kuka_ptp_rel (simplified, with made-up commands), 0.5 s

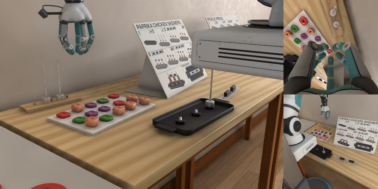R joints -14 37 89 0 54 96, 639 143 187, 0 0 -100, 13 -99 0, 30, tips 0 -23 147, 22 -7 147, 14 18 146, -14 18 146, -22 -7 147. Torso joints 780. Base. Camera -168 785 334, 61 -74 -29, -77 -64 0

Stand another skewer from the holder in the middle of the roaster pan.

PTP_REL {A1 -2.36, A2 9.43, A3 -15.75, A4 0.26, A5 6.31, A6 -5.49}
GRIP(29.5)
